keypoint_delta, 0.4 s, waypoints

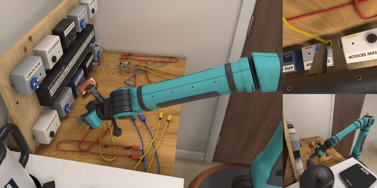R -217 677 663, -72 62 32, -40 0 -92, 12. Camera 738, -1 65 76, 100 1 0

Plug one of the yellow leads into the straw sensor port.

R483503493480500453497499472
